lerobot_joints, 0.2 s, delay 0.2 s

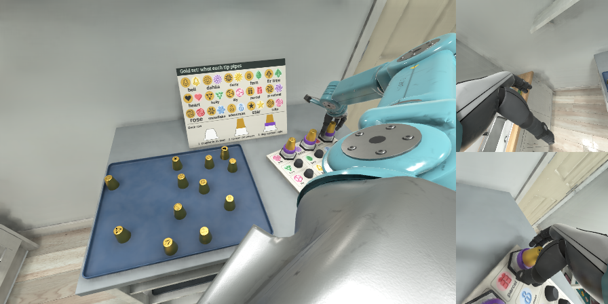R joints 60 97 -103 67 66 -45 103, 174 -810 880, 0 -1 -100, -29 -96 1, 60, tips 15 9 124, 21 84 125, 4 84 125. L joints 123 26 -53 65 67 -115 31, 520 226 1426, 0 0 -100, -100 0 0, 96, tips 15 12 123, 21 -106 124, 4 -106 125. Torso joints 350. Base. Head -52 46. Camera 103 -63 1407, 43 -55 -72, -79 -62 0
{"right_j1.pos": 60.3, "right_j2.pos": 96.8, "right_j3.pos": -103.5, "right_j4.pos": 67.3, "right_j5.pos": 66.0, "right_j6.pos": -45.0, "right_j7.pos": 103.1, "right_grip.pos": 62, "right_thumb_x.pos": 15.1, "right_thumb_y.pos": 9.5, "right_thumb_z.pos": 124.4, "right_index_x.pos": 20.8, "right_index_y.pos": 84.5, "right_index_z.pos": 125.5, "right_middle_x.pos": 4.4, "right_middle_y.pos": 84.0, "right_middle_z.pos": 125.2, "left_j1.pos": 123.1, "left_j2.pos": 25.9, "left_j3.pos": -53.2, "left_j4.pos": 65.1, "left_j5.pos": 66.9, "left_j6.pos": -115.2, "left_j7.pos": 31.3, "left_grip.pos": 100, "left_thumb_x.pos": 15.2, "left_thumb_y.pos": 12.0, "left_thumb_z.pos": 123.1, "left_index_x.pos": 21.2, "left_index_y.pos": -105.7, "left_index_z.pos": 124.2, "left_middle_x.pos": 4.1, "left_middle_y.pos": -106.2, "left_middle_z.pos": 125.3, "t1.pos": 350.2, "forward.pos": 0.0, "left.pos": 0.0, "turn_left.pos": 0.0, "pan.pos": -52.0, "tilt.pos": 46.0}

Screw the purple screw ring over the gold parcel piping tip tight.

{"right_j1.pos": 53.3, "right_j2.pos": 102.0, "right_j3.pos": -106.8, "right_j4.pos": 68.4, "right_j5.pos": 76.8, "right_j6.pos": -13.0, "right_j7.pos": 67.2, "right_grip.pos": 63, "right_thumb_x.pos": 15.3, "right_thumb_y.pos": 9.2, "right_thumb_z.pos": 124.4, "right_index_x.pos": 20.8, "right_index_y.pos": 84.7, "right_index_z.pos": 125.5, "right_middle_x.pos": 4.4, "right_middle_y.pos": 84.2, "right_middle_z.pos": 125.3, "left_j1.pos": 123.1, "left_j2.pos": 25.9, "left_j3.pos": -53.3, "left_j4.pos": 65.1, "left_j5.pos": 66.9, "left_j6.pos": -115.2, "left_j7.pos": 31.2, "left_grip.pos": 100, "left_thumb_x.pos": 15.2, "left_thumb_y.pos": 12.0, "left_thumb_z.pos": 123.1, "left_index_x.pos": 21.2, "left_index_y.pos": -105.7, "left_index_z.pos": 124.2, "left_middle_x.pos": 4.1, "left_middle_y.pos": -106.2, "left_middle_z.pos": 125.3, "t1.pos": 350.2, "forward.pos": 0.1, "left.pos": 0.1, "turn_left.pos": 0.0, "pan.pos": -52.0, "tilt.pos": 46.0}
